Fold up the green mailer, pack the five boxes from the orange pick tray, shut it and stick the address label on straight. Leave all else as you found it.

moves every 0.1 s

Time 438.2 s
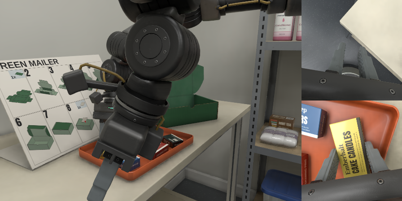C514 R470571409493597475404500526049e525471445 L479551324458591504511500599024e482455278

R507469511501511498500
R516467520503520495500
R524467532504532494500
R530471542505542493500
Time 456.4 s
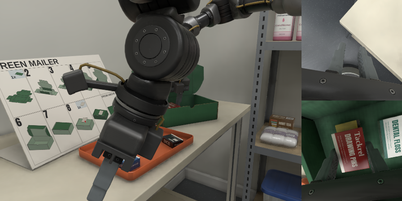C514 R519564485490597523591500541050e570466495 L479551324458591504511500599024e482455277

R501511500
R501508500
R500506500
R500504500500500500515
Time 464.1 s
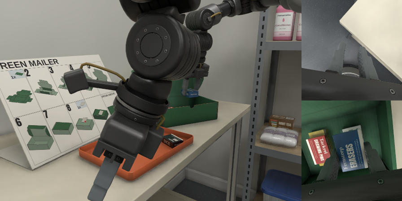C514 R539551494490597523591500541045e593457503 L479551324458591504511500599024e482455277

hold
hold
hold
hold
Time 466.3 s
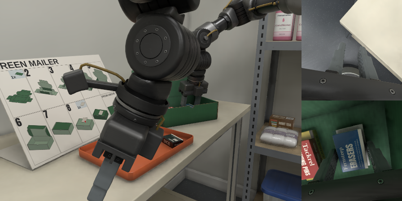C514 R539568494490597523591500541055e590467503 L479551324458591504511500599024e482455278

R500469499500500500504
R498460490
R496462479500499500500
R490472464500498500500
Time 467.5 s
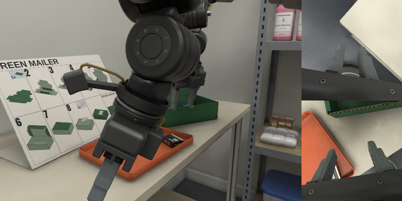C514 R523552442488597523588500548059e545452474 L479551324458591504511500599024e482455278

R478518444500496500500
R482516452500496501500
R486512463
R492506480499498500500
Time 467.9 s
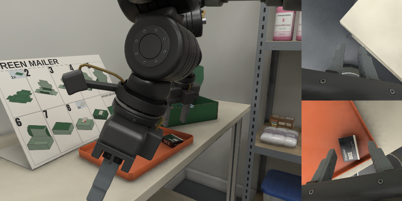C514 R515559422487597522585500552059e531458456 L479551324458591504511500599024e482455278

R498502494
hold
hold
hold
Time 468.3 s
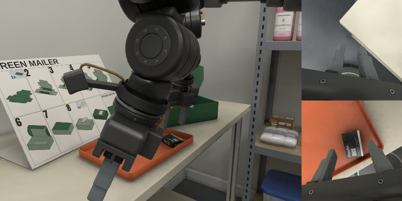C514 R514560421487597521585500553059e530459455 L479551324458591504511500599024e482455278

hold
R500511500500501500500
R500523500500502500500e496516494
R500526500
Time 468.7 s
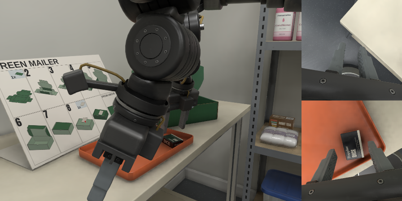C514 R514564421487597522585500552059e529462454 L479551324458591504511500599024e482455278

R500521500
R501516500
R500512500500500501500
R500508500
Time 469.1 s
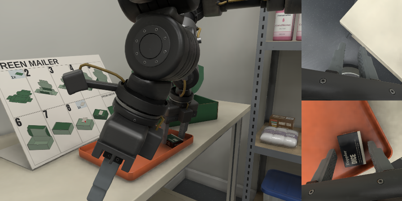C514 R514572421487597522586500552059e529468453 L479551324458591504511500599024e482455278

hold
R500501500
R500500499500500500473
hold
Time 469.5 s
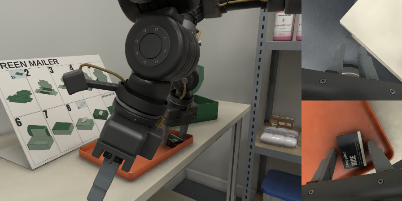C514 R514573420487597522586500552059e529469453 L479551324458591504511500599024e482455278

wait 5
R500500500500500500490
hold
hold
hold
hold
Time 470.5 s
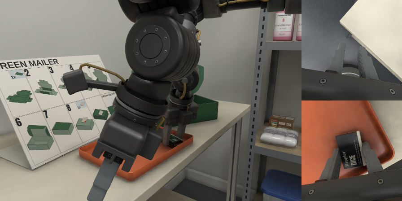C514 R514573420487597522586500552039e529469453 L479551324458591504511500599024e482455278

R501489501
R501477504
R502467514
R505464526
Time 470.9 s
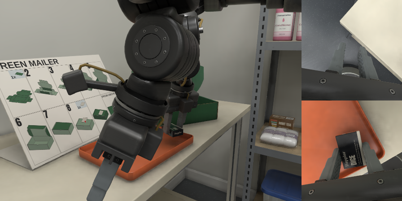C514 R515562424486597522586500552039e531463456 L479551324458591504511500599024e482455278

R507464541501501500500
R509467551e534469544
R509469557500502499500e542471547
R509470559
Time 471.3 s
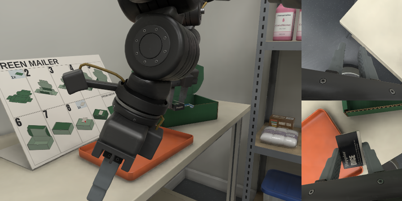C514 R518549446487597522587500550039e545450474 L479551324458591504511500599024e482455278

R507479559501502500500
R504490560501503500500
R500504562500505500500
R496513560500506500500e531512523
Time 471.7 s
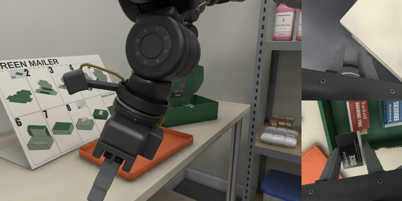C514 R520546471489597523589500545039e564448490 L479551324458591504511500599024e482455278

R496516552500505500500e522511515
R497513539500504501500e515510510
R498508522e508505505
Re501502501
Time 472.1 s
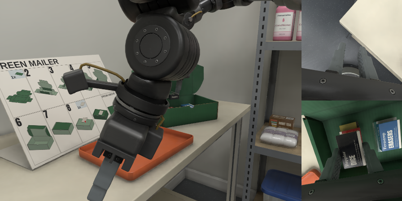C514 R519551485489597523591500541039e571452495 L479551324458591504511500599024e482455278

hold
hold
hold
hold
R500507499e500508501
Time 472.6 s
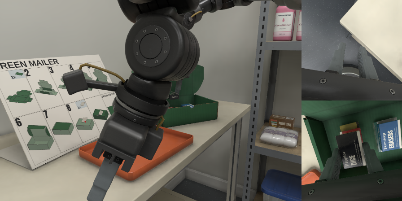C514 R519551485489597523591500541039e571452495 L479551324458591504511500599024e482455278

R500515499e498518501
R500521500e496519500
R499520500e497516500
R500516500e496511499
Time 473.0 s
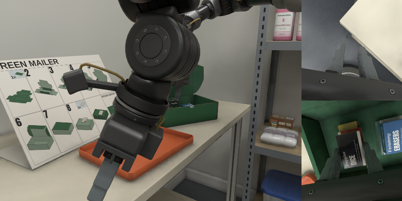C514 R519558485490597523591500541039e570459495 L479551324458591504511500599024e482455278

R501510500
R500507499
R500507499
R500506500
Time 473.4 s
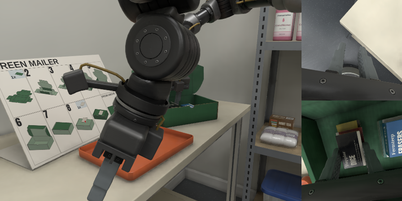C514 R519562485489597523591500541039e569461495 L479551324458591504511500599024e482455278

R500504500500500500515
R500501500500500500510
hold
hold
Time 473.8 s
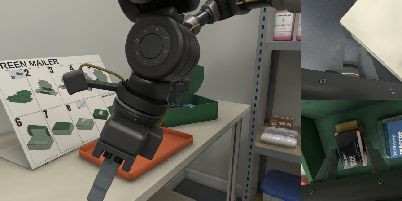C514 R519563485490597523591500541049e569462495 L479551324458591504511500599024e482455278

R500500500
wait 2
R500485500
R500469500
R500462500
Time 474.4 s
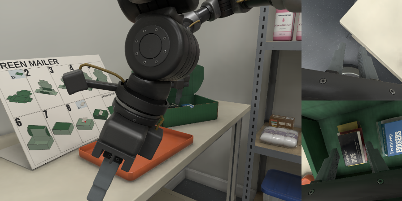C514 R518557485489597523591500541049e571459495 L479551324458591504511500599024e482455278

R501465499
R501478500
R500492500
hold
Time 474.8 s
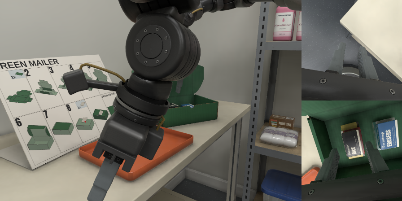C514 R519548485489597523591500541049e573454496 L479551324458591504511500599024e482455278

hold
R502493492500491497500
R504484482500481494500e495485495
R505475473500471491500
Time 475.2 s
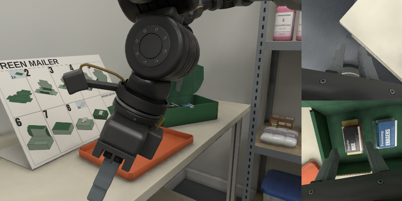C514 R519545482490597522585497553049e572451495 L479551324458591504511500599024e482455278

R506471468499465490500
R507469465499462489500
R507468464498461490500e492466485
R507468464498460490500e492463483
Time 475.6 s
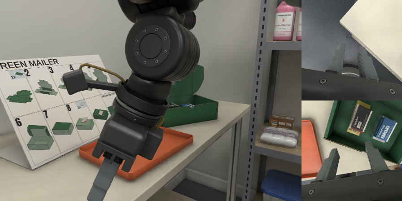C514 R522532468494599516546488588049e569440491 L479551324458591504511500599024e482455278

R507469466497462491500e494469484
R506473470497467492500e496479489
R505479477497475494500e497485491
R503489488498486497500
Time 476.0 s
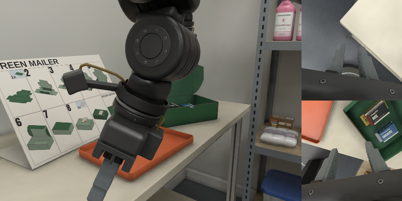C514 R524521455498599511499489599049e567430485 L479551324458591504511500599024e482455278

R501497496499495499500
hold
hold
B501500499
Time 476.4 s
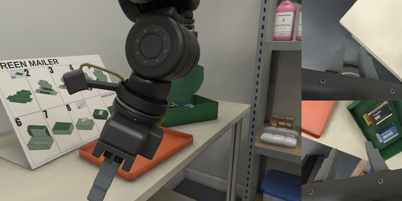C514 R524520454499599510494490599049e567429485 L479551324458591504511500599024e482455278

B508500491
B521500477
L498501502 B536499460
R496503505 B548498446
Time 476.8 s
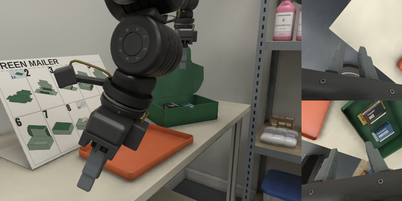C514 R525519461499599511501489599049e568429490 L471550334458590507517500599024e470455288

L496502505 B556497437
L498501504 B559496435
R502500501 B558497436
B552497443
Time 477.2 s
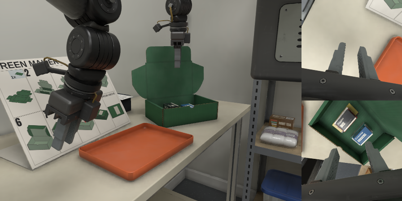C514 R525521486502599510519490598049e575429505 L448551372461591515535500594024e440455325

B542498454
R501499498 L502499498 B529499468
B515499484
R501498496 L502498496 B503499490
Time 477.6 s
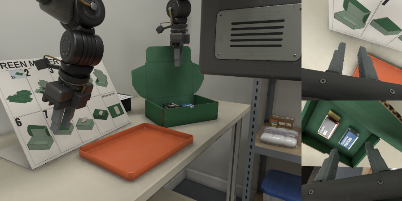C514 R527521499503600509529490595049e579429512 L439551393463591518545501590024e427455348

B499500483
B499500467
B500500452
R501502505 B500500441
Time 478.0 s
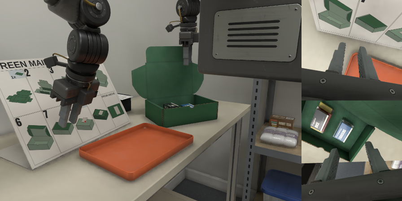C514 R540520501503599510537489592049e591429511 L443551403464591522552500585024e426455360

B499500433
R502499499 L501499500 B499500427
B499500427
L501499499 B499499429
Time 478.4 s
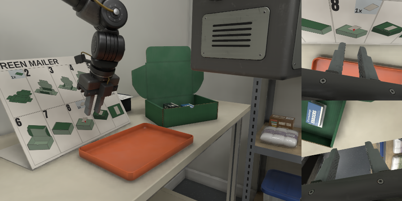C514 R565520505505599509553490584049e622429503 L452551426468591528567500575024e428455390

B499499434
B499499442
B499499454
L499500498 B500499467
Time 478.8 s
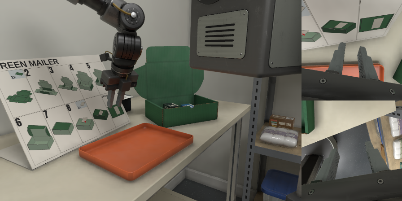C514 R594521503506599508569490572049e645429492 L467551448475591533580500560024e435455414

B500499483
R497499500
L498501499
R498500500
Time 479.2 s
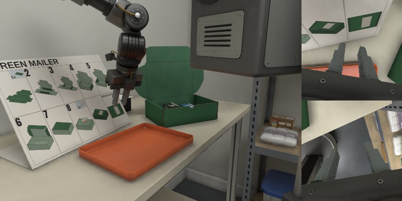C514 R597520502507599508571490570049e649429490 L470551451476591534582500557024e437455418

hold
hold
hold
hold
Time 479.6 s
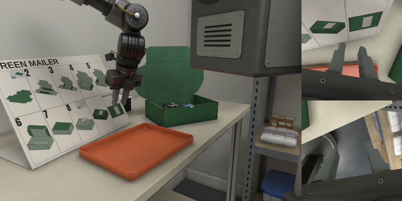C514 R597520502507599508571490570049e649429490 L470551451476591534582500557024e436455417

hold
R490492505498488500481 L502487507496507501506 B500500500
R480484512495475499500 L505471515492516503500
R470478518493464499500 L506456522488524504500
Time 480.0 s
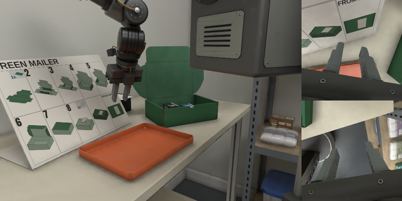C514 R593517504506600505558492581047e645428490 L471545453477592532587505548030e437450417

R462478523492458500500 L507449527486529504500
R454486527492457501500e452490502 L508443530485532503500e517448496
R451498528493460502500e443496502 L508443530485533502500e524447498
R448508530494463502500 L509442531486534501500e526454500
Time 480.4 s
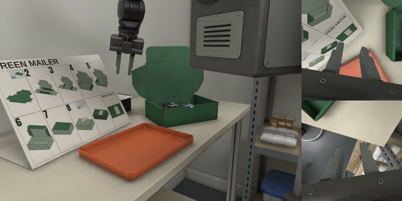C514 R575511515504600497502503600030e626424491 L474522465484597521599515503030e443430415

R449514530495468502500 L510448530486534500500
R455516527497473502500 L510463532487537499500
R464513521498479502500 L510482536487541497500
R480508512499488502500 L511507539487544495500
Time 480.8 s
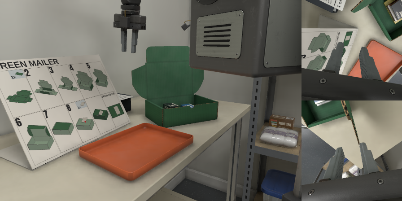C514 R557517526504600492463509593030e600430491 L478506479494600507586509450030e456421421

L511524540488545494500
R501501501 L511529536490540494500
L509523528494530495500
L504514515497518496500
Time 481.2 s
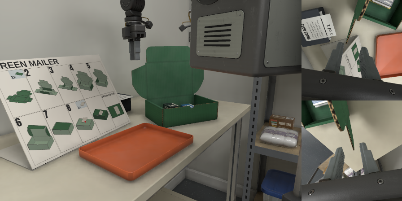C514 R556518528503600492460509591030e598431491 L483516494503600493546492412030e475431436

hold
L497501499
hold
R500502500500500500496 L501502500500500501496
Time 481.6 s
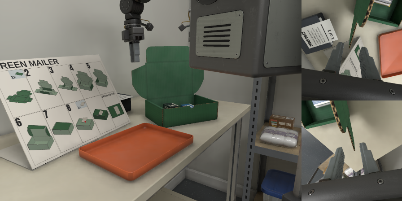C514 R555517527503600492460508591030e598431491 L482518495504600492541491409030e477433437

R500511500 L504511502
R498520499500500500494 L505520503500500500492
R498522498 L503522501501500500500
R498519498 L501519499
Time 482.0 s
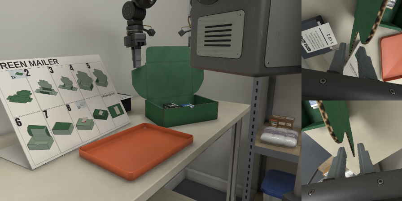C514 R555524527503600492460508591022e598435492 L484524495503600492541491409022e477437439

R500511499e502512505 L500511499
R501506499500500500478e502510504 L501505499500500500478
Re502505502 L501502499e498506501
hold
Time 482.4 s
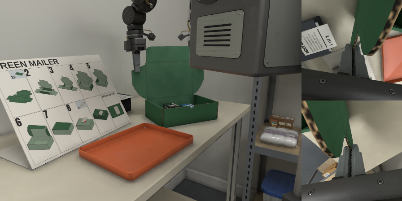C514 R554527527503600492460509591003e598438494 L484527495503600492541492409003e476439439

hold
R500500500500502500500 L500500500500498500500
R501500496501511499500 L501500497500489501500
R502500492502523498500 L504500494500477502500
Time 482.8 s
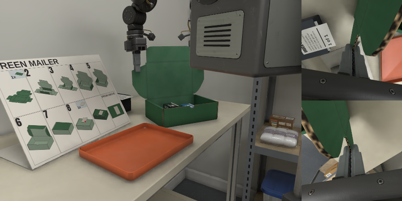C514 R555527526503600492466508594002e599439494 L484527494503600492546491412002e475440439

R503500486503534499500 L508500490501465503500
R502500481504542499500 L512500486503458504500
R501502477507546502500 L516501484506454504500
R500503475509548504500e528499505 L519502483509452503500e474503488
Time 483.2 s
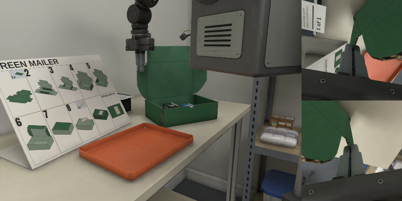C514 R556527519501600498521501598002e609440496 L489527489500600498587499450002e466440436

R497504474508547506500e521498502 L521504486510452502500e484499492
R495505476507545507500e511497501 L521504488510455501500e495495495
R495506478506542508500e506497500 L520505490511458499500e500495498
R495507479507537510500e503500500 L519506490512463499500
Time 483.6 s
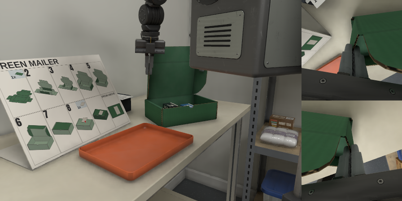C514 R554529509494599513576496565002e615439497 L497529484494599513599504514002e462439433

R497508480508529510500 L517507490513471499500
R499509482509521510500 L514508489514479500500
R502510485510512509500 L511509489514488502500
R504511486511505508500 L508510489513494504500e512497506
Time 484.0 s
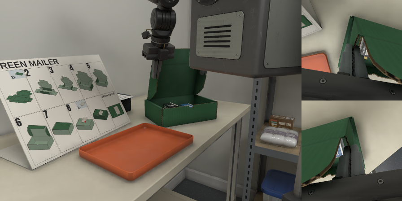C514 R554532502487595530593501536002e615441497 L502532479486594530589499545002e463441434

R505512487512501506500 L507511488512499505500e519492507
R506512488512499505500 L506511488512501506500e521496509
R505513489512498504500e477503497 L505511489511502506500e523503511
R504511492510497503500e473498494 L504510491509502505500e524501510
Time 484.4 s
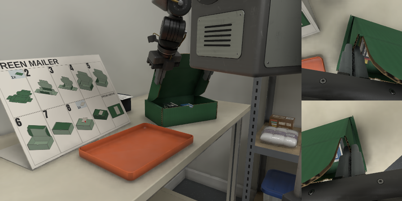C514 R556536498479586547593503536002e609443497 L505536474479586547589497545002e472440438

R502508495506498502500e481498495 L502506495505502503500e518499506
hold
R500502499
hold
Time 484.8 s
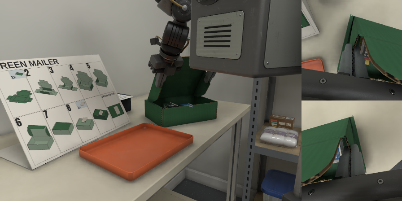C514 R557538496477582552593502538002e604442496 L505538473477583551590498544002e476440439

R500502499499500499514
R500502499499499499512
hold
hold
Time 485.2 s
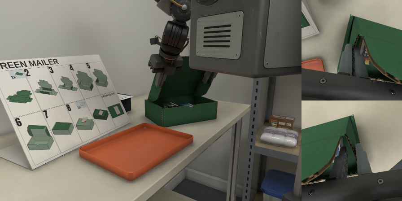C514 R557538496477583551592502538015e604442496 L505538473477583551590498544002e476439439

R500499500
R502494497500501500500
R504488494500501500512
R507485492498499502500
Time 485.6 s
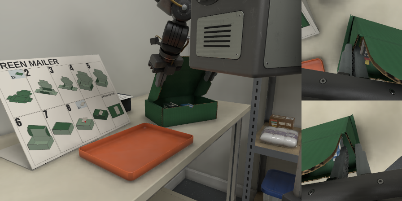C514 R558535494477583551593502538019e604440495 L505538473477583551590498543002e476439439

R511485491495497504500
R515488494488499511500
R517490497482502518500
R517492501477505523500
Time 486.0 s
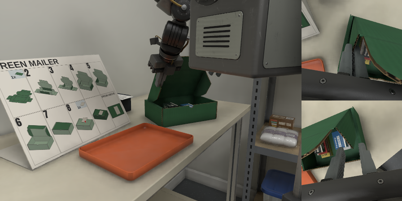C514 R564530492462585535590526535027e631441498 L505538473477583551590498543002e476439439

R515492503474506524500 L501501500500500500500
R510492504471507525500e597539473
R505491504470506524500
R500490503469506524500
